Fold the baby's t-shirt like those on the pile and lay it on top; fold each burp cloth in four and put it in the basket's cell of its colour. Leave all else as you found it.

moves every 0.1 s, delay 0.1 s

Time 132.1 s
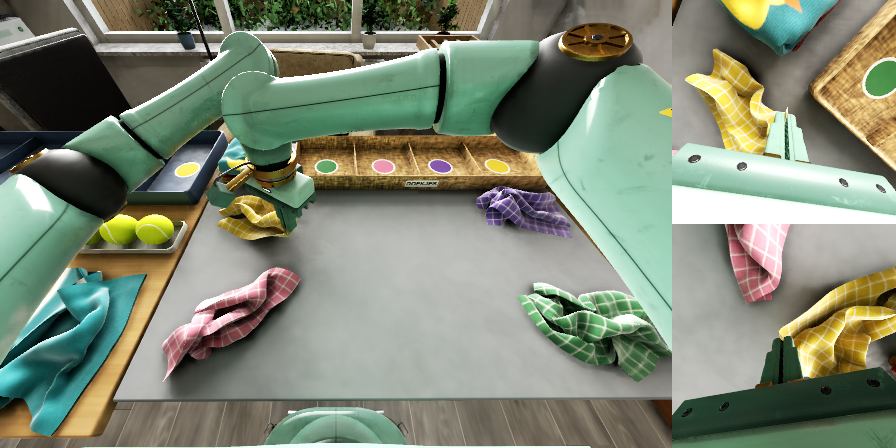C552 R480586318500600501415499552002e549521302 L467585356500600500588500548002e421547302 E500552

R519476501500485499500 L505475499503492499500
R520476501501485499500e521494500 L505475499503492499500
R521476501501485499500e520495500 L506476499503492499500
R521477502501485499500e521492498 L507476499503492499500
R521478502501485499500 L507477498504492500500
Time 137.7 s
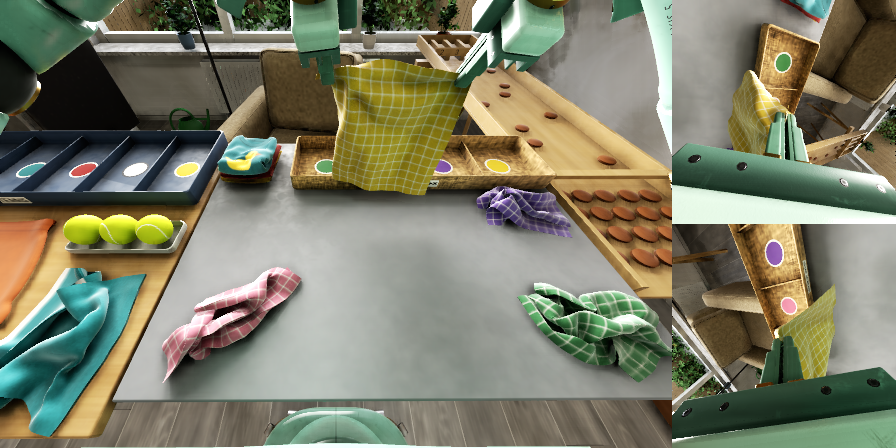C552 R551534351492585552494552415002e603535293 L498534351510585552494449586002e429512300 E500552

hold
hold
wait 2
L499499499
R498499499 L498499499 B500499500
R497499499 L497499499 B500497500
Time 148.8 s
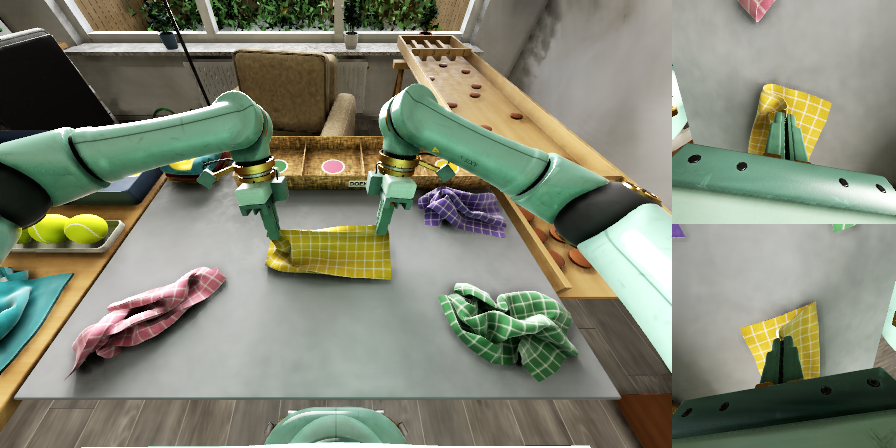C551 R525596322490594466503466406002e589556298 L469597320510594466503533594002e405543297 E500552

R501517513496499500500 L500514512496500501500
R501517511496500500500e486512501 L500514511496501500500
R501516509496500499500 L500514509496501500500
R500511505 L499509505
hold
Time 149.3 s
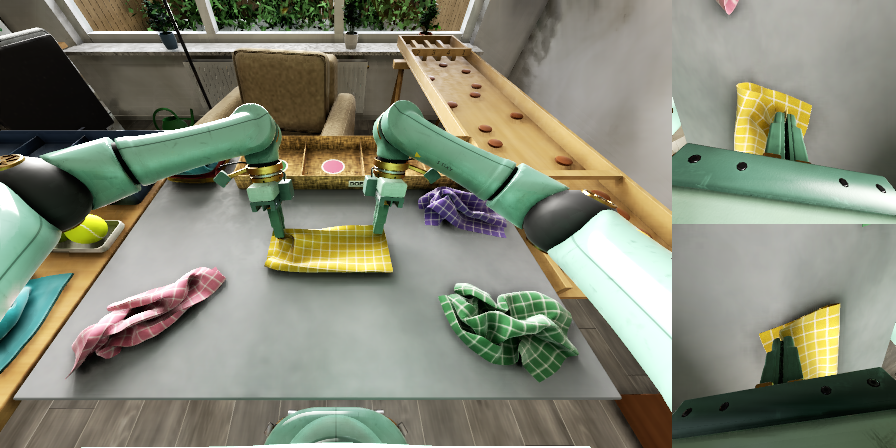C552 R525605328491591459503459409002e581561298 L470604325509591459504541591002e412547299 E500552

hold
R501499500
hold
hold
hold
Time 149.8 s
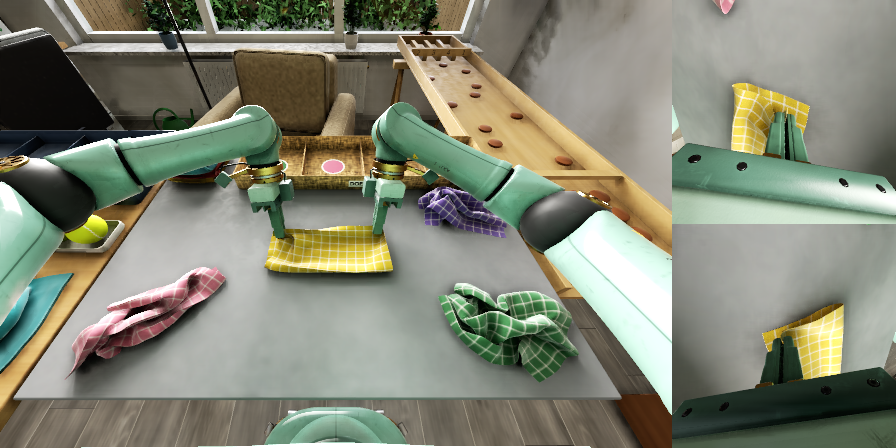C552 R525605329491591459503459409002e580561299 L469604326509591459504540591002e412548299 E500552

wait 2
R500500499 L497501499
R500501498500500500515 L495501499500500500515
R500500498500500500509 L495500499500500500509
R500498497500500500504 L498497498499500500512
R500496497 L500496497
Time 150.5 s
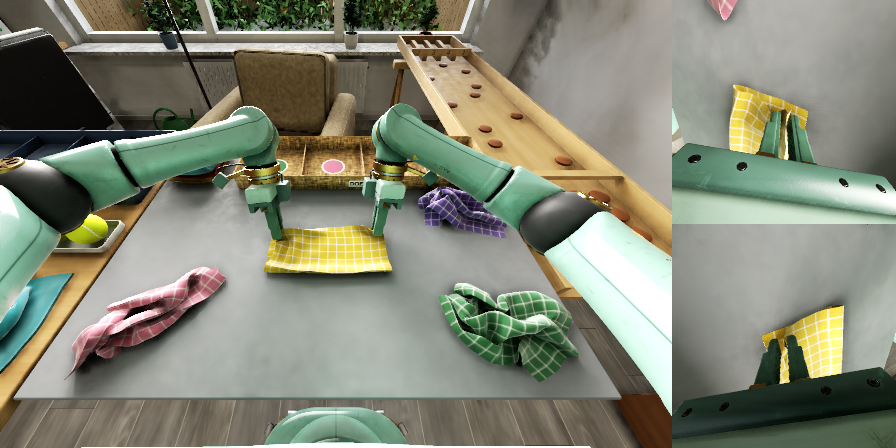C552 R525606328491591459503459409011e581562298 L468605325509591459504541591011e411548299 E500552

R500496499 L500496498
R500495506 L500496504
R500492513 L500494512
R500486518 L499489518
R500480520501501500504 L497485520501500500506
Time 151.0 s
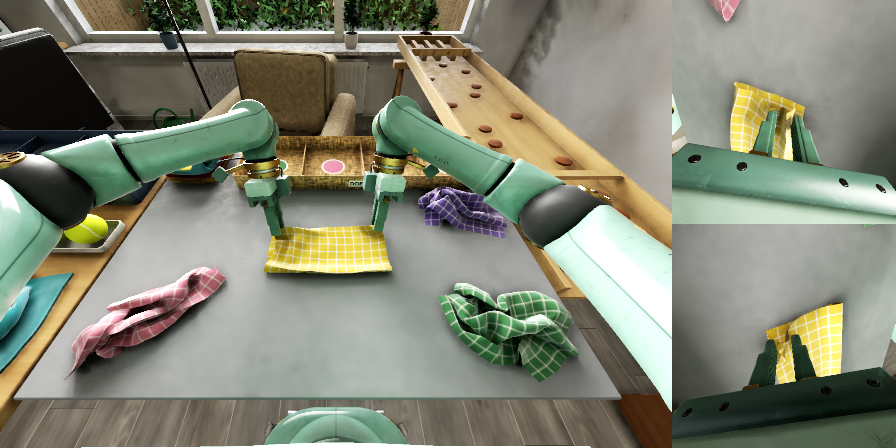C552 R526603332491591459503459409020e579559299 L468602328509590458504541591020e412547300 E500552

R500479514505505498500 L494482516503503500500
R499480506508510496503 L493482509506506500500
R500481501510512495500 L493482504508508500500
R500482499510512495504 L492484501509510500504
R499483497510512495500 L493485501509511500500
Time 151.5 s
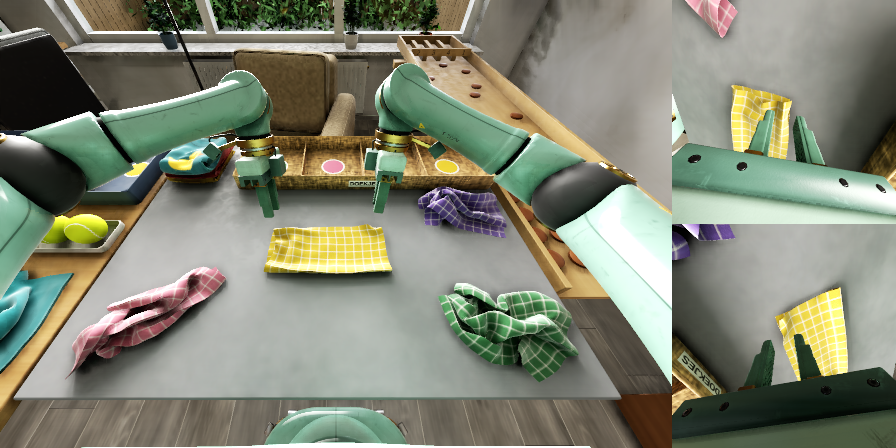C551 R525592337491595471489470405031e580552301 L465594334506594466512533594030e413542301 E500552

R499483494510512495504 L493486500509511500504
R499483491510512495500 L493486500509511499500
R499485487509512495503 L493486499508511499504
R499487482509512495500e513490497 L493486499508510500500
R500489478509512496500 L493487499509510500500
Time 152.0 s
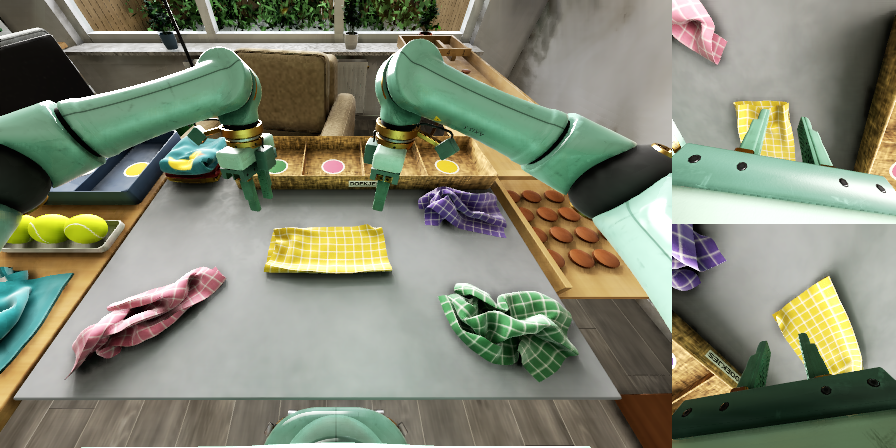C552 R525584332496599490466489407038e587545300 L461587335501598480531518593038e407539298 E500552

R500492480507509497500 L494491499507508500500
R500494484505506498500 L496494499505506500500
R500498491502503498500 L498497499
R500499496500501499505 L500499499501501500505
hold
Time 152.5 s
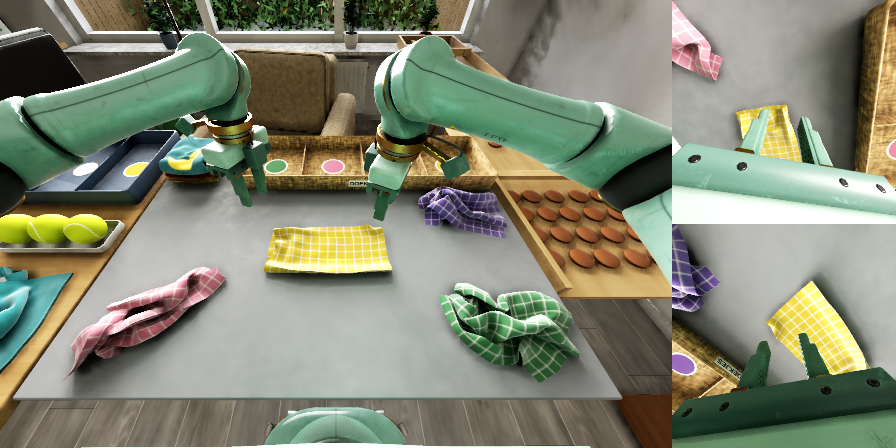C551 R525581324500600501454501411039e591540299 L459583334500599490541509591040e403538296 E500552

R500500499499500500497 L500499499500500500497
L500499499
R500499500
hold
hold
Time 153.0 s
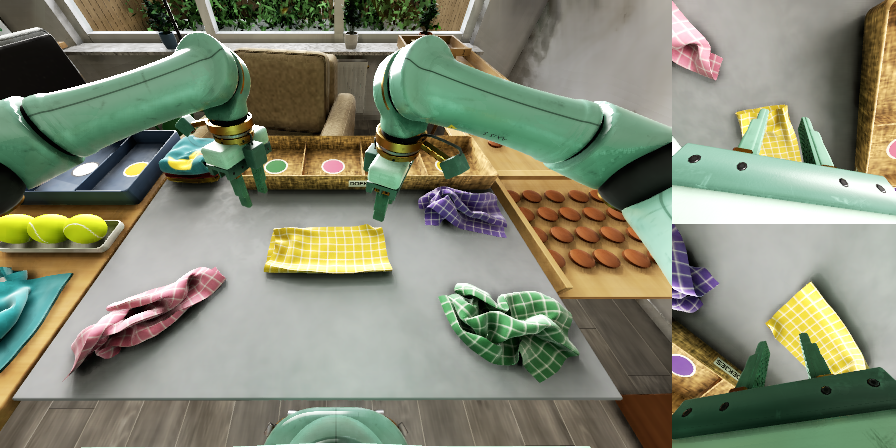C552 R525581324500600499454500411040e591540299 L459583334500600490541509591040e403537296 E500552

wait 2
R502499499501501500500 L501501498500496500500
R505499498501502500500 L501502497500492500500
R508499497500503500500 L502503495500487500500e498503499
R510499496500504500500 L503504495500483501500
R510498496500505500500 L503505495500481501500
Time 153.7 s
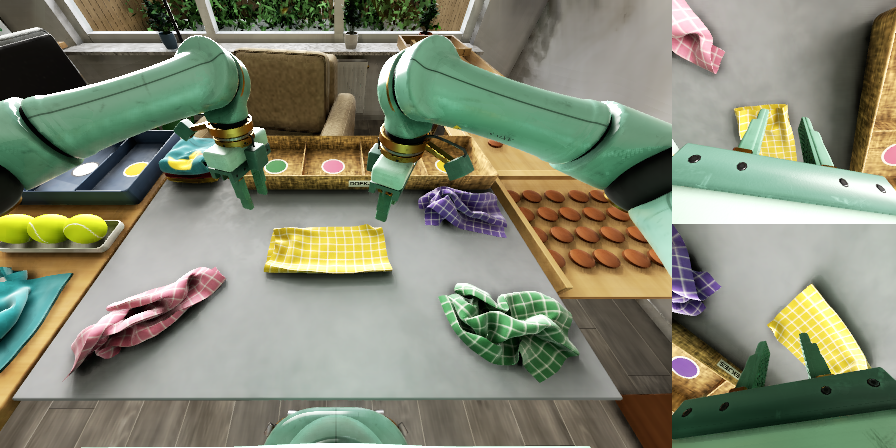C551 R527581324500600500452500412040e593540298 L459584333501599490531509595040e402538295 E500552

R510498496500505500504 L503504495500482501505
R510498496500505500500 L502504494500482500500
R510499496500504500497 L502505494501482500497
R511499496500504500500 L503505494501482501500
R510499496500504500500 L503504495500482501500
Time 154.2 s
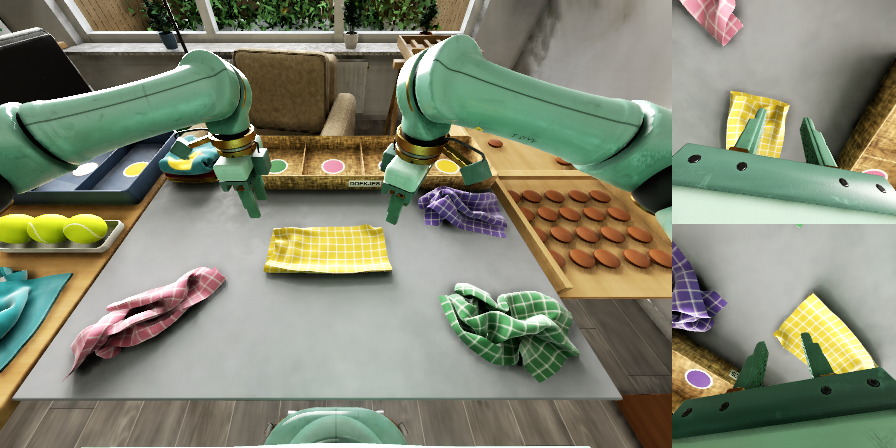C552 R532580322500600500445500417042e598539296 L461587330503600491498509600043e401537294 E500552

R511498497500505500500 L503504495500482500500
R510498497499505500500 L502505495500482500500
R510498496499505500500 L502505495500482501500
R510499496500504500505 L503504494500481501504
R511499496500504500500 L503504494500481501500
